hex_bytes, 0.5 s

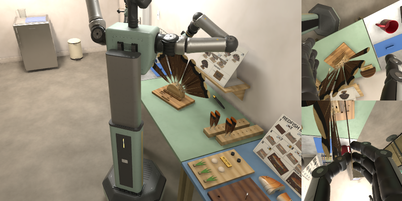R 218 657 1720, -39 86 33, -76 -10 -64, 0, tips 0 -8 145, 23 7 146, 0 6 147, -23 6 146. L -160 558 1945, 0 100 -1, 15 1 99, 126, tips 0 76 145, 23 -74 147, 0 -74 147, -23 -74 147. Base. Camera 1120, 1 54 84, 100 -1 0

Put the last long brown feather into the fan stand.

71580C8407E18077D8FFF8008008008008008008008008008008008008037F57FC800800800000800800800800800800800800800800800800800800800
